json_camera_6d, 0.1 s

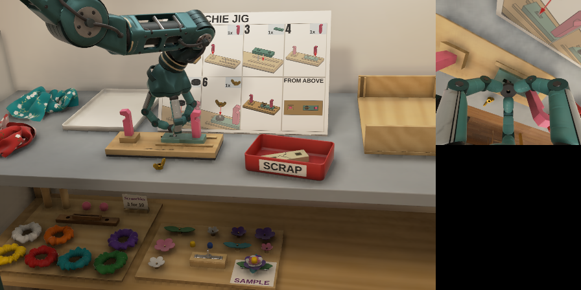R -101 -35 1223, 6 90 43, 97 5 -23, 23, tips 0 -20 136, 17 10 136, -17 10 135. Camera 541, -6 -90 -43
{"arm": {"position": [-0.101, -0.035, 1.223], "rotation": [0.228, -0.434, 0.872, 0.972, 0.045, -0.232], "gripper": 0.023, "thumb": [0.000, -0.020, 0.136], "index": [0.017, 0.010, 0.136], "middle": [-0.017, 0.010, 0.135]}}

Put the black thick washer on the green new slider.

{"arm": {"position": [-0.101, -0.033, 1.225], "rotation": [0.228, -0.434, 0.872, 0.972, 0.045, -0.232], "gripper": 0.008, "thumb": [0.000, -0.018, 0.135], "index": [0.013, 0.009, 0.134], "middle": [-0.012, 0.008, 0.133]}}
